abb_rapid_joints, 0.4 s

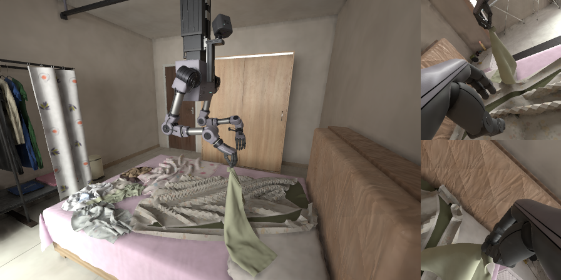R joints -28 -1 124 6 -51 -9, 345 -253 980, 15 1 -99, 98 12 15, 0, tips 11 42 122, 20 41 122, 5 51 128, -11 47 122, -28 49 110. L joints -22 5 122 47 -82 -64, 286 153 957, 1 -16 -99, -37 91 -16, 44, tips 15 -17 125, 23 -76 125, 5 -76 125, -13 -76 121, -34 -77 109. Torso joints 657. Base. Camera 579 -1196 1380, -35 90 -25, 93 37 1
T_ROB_R: MoveAbsJ [-28.1,-0.8,124.1,5.7,-51.0,-9.1], vmax, fine, tool0;
T_ROB_R: g_MoveTo 0.0;
T_ROB_R: Set_thumb [11.2,42.2,122.2];
T_ROB_R: Set_index [19.9,41.2,122.2];
T_ROB_R: Set_middle [5.0,51.4,127.7];
T_ROB_R: Set_ring [-10.7,47.0,121.9];
T_ROB_R: Set_little [-28.4,48.5,109.5];
T_ROB_L: MoveAbsJ [-21.9,4.7,122.1,47.0,-82.0,-63.7], vmax, fine, tool0;
T_ROB_L: g_MoveTo 43.8;
T_ROB_L: Set_thumb [14.8,-17.4,124.7];
T_ROB_L: Set_index [23.1,-76.3,125.4];
T_ROB_L: Set_middle [5.0,-76.0,125.4];
T_ROB_L: Set_ring [-13.4,-76.3,121.5];
T_ROB_L: Set_little [-34.3,-76.9,109.5];
Set_torso [657.2];
Set_base [0.0,0.0,0.0];

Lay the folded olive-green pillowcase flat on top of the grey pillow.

T_ROB_R: Set_thumb [19.2,68.8,108.7];
T_ROB_R: Set_index [19.3,29.3,115.2];
T_ROB_R: Set_middle [5.0,36.7,119.5];
T_ROB_R: Set_ring [-11.3,47.7,121.8];
T_ROB_R: Set_little [-28.9,49.2,108.8];
T_ROB_L: g_MoveTo 43.9;
T_ROB_L: Set_thumb [14.9,-17.4,124.7];
T_ROB_L: Set_index [23.3,-76.6,125.4];
T_ROB_L: Set_middle [5.0,-75.4,125.3];
T_ROB_L: Set_ring [-13.6,-76.3,121.4];
T_ROB_L: Set_little [-34.6,-76.6,109.4];
